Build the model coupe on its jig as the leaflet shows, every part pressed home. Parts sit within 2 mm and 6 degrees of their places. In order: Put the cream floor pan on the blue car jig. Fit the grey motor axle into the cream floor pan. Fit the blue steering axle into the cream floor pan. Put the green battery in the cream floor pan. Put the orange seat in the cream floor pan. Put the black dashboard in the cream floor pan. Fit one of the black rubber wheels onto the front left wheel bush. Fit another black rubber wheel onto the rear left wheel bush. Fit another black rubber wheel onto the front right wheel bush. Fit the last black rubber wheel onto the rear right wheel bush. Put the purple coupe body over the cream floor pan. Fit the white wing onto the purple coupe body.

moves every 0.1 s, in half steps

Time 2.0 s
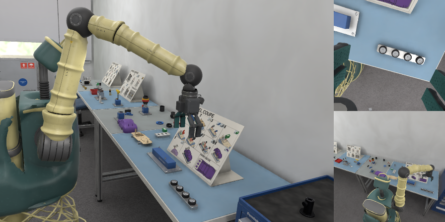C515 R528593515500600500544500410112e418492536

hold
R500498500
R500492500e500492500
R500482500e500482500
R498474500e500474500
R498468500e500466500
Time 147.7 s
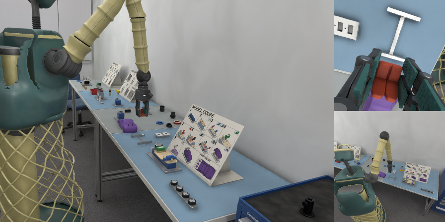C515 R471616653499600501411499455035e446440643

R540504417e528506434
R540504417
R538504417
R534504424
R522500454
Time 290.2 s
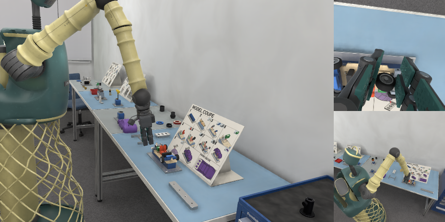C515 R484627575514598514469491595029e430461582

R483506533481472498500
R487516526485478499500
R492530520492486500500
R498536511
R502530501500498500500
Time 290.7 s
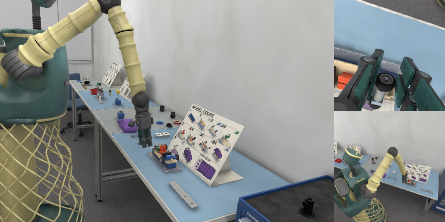C515 R482634581513599507455499589029e432464591

R500516500
hold
hold
R500500500
hold
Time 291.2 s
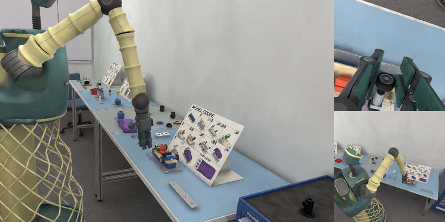C515 R482635581513599507455499589029e433466590

hold
hold
hold
R500504500
R498508500500502498500
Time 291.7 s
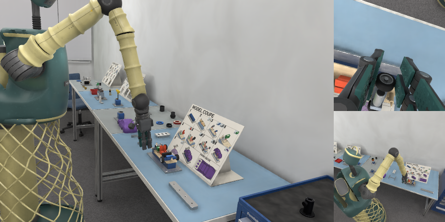C515 R482636581513599507455499589029e433466590

R499510502
R499510502500502498500
R499512502
R498512500
R498510500
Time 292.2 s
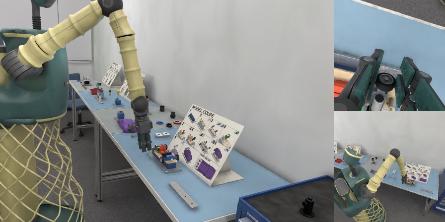C515 R482639581514599507456500590029e435468586

R500510500
R500510500
R502508501
hold
hold
R498500500
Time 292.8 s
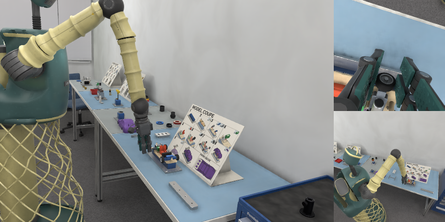C515 R482641581515599507456500590029e436470585

hold
hold
hold
hold
R502500501
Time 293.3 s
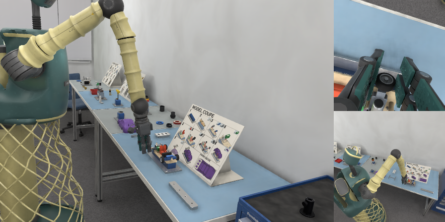C515 R482641581515599507456500590029e436470584

hold
R502500501
R502500501
R502500501
R502500501
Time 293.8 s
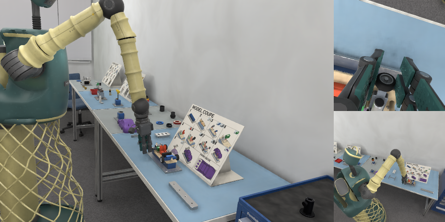C515 R483641581515599507456500590029e437470586

R502500501
R502500501
R503500503
R503500503
R505500503
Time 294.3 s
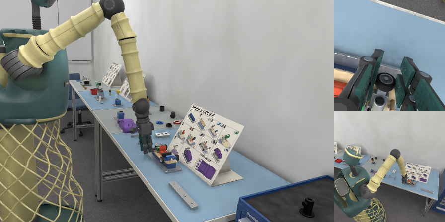C515 R484641582515599507456500590029e437471587

R505500503
R505500503
R505500503
R505500503
R505502503
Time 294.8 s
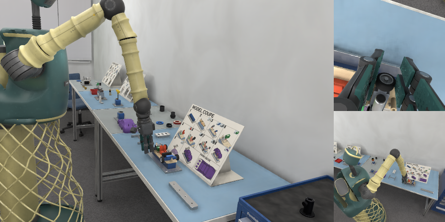C515 R485641582515599507456500590029e437471589

R505502503
R507502504
hold
R510502506
hold
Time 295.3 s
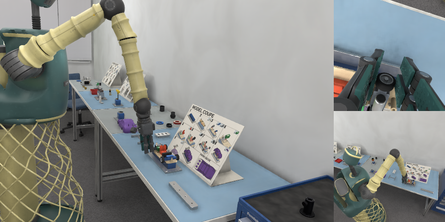C515 R485641582514599507456500590029e437471589

R500500502
hold
hold
R502500501
hold
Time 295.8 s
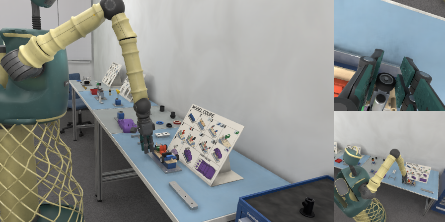C515 R485641582514599507456500590029e437471589

hold
R500500502
R500500500
hold
R498500500
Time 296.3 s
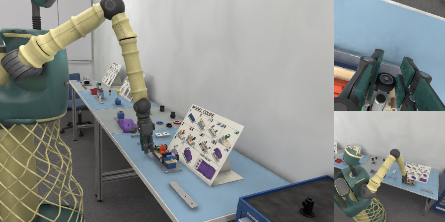C515 R485641582515599507456500590029e437471588

hold
hold
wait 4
R498500499
hold
hold
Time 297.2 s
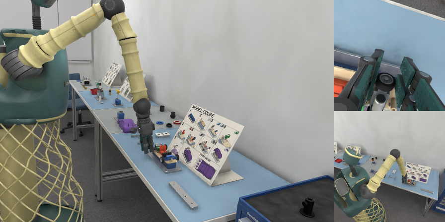C515 R485641582515599507456500590029e437471587

hold
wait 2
R498500500500500500514
R498500500500500500509
hold
R500500502
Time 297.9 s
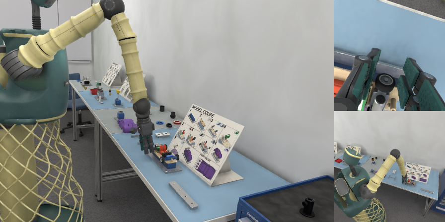C515 R484642582515599507456500590038e437471587

hold
hold
R500494498
R498486499
R498486500
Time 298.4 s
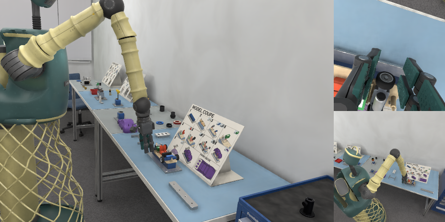C515 R484640582515599507456500590038e436470588

R498494500
hold
hold
hold
R498482500
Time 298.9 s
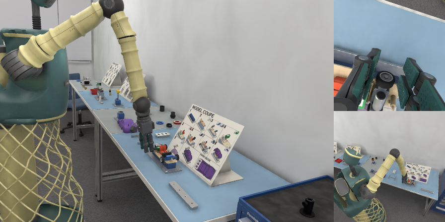C515 R484639582515599507456500590038e436470588

R498462500
R498444500
R498434500
R500430500
R500432500
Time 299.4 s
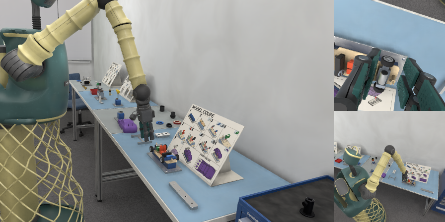C515 R484622582515599507456500590038e427459598

R500448502
R502466501
R502484501
hold
hold
R500500500
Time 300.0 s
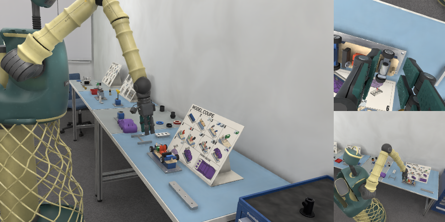C515 R484616582515599507456500590038e421455604

hold
B500500506
R500500500 B500500517
B500500530
R501500506 B500500542
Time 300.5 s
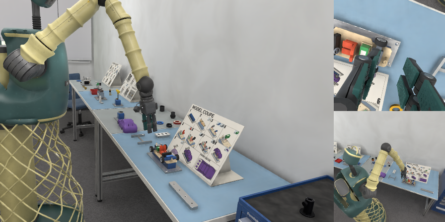C515 R487616594514599508450500587038e423455609

B500500552
B500500560
B500500567
R499500502 B500500572
B500500574
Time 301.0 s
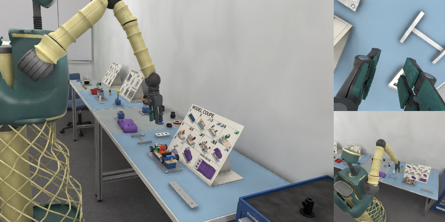C515 R492616639512599511430500572038e426455636

B500500575
R500498500 B500500573
B500500569
B500500563
B500500555
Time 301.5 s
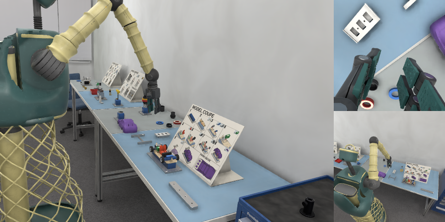C515 R486616682509599514415500553038e421455667

R500500498500500500500 B500500546
B500500535
B500500523
R501498496 B500500510
hold
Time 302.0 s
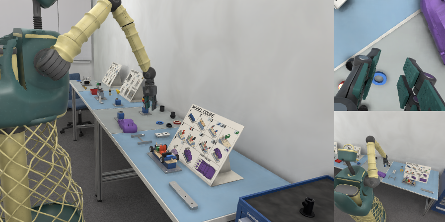C515 R480616701507599514409500542038e417455679

hold
hold
hold
hold
Re509496488
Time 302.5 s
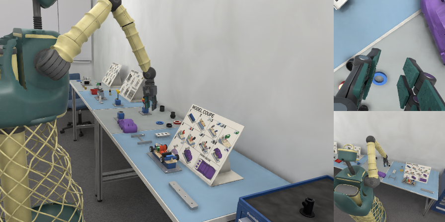C515 R480616701507599514409500543038e417455679

Re522492472
Re527490467
Re527492467
R498500500500500500540e526494469
R490500500498494500540
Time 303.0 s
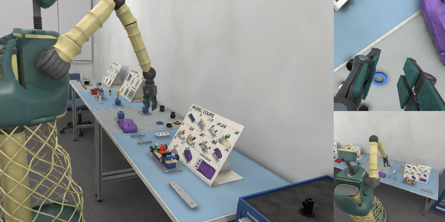C515 R480616701507599514409500542045e424453670

R477502499498488500540
R461506501496480501540
R451506501494472499534e490494502
R447508502494468499500
R447508502494468501500e480496513
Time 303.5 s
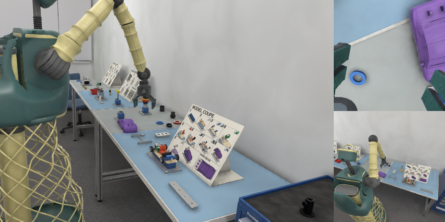C515 R468618701504599511402502519112e422451670

R447508500494468501500
R447508502494470499500
R447508502492470500500
R445508503492468502500
R445508503494468501500
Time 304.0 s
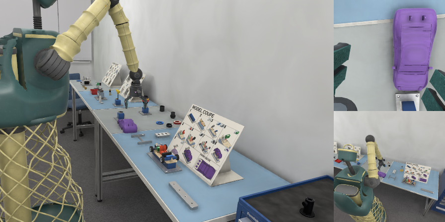C515 R453620702501600505401502488112e415451676

R445508501494470501500
R451508501494472501500
R455510502494474501500
R463508500496478501500
R473506500496484501500e493500504
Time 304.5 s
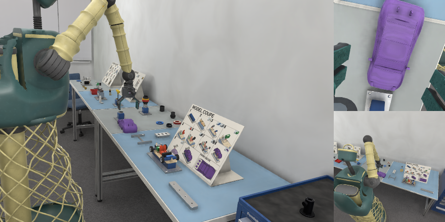C515 R441623702500600501407501464112e409451680

R485502499498492500500
hold
hold
hold
R500516500e507512511
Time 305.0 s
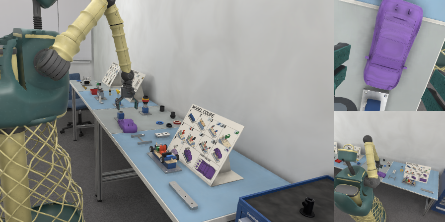C515 R440623702500600500407500462112e409451680

R501532498e513526522
R505548495500498500500e523538528
R506560492e534548529
R504566493
R505566495500500500500
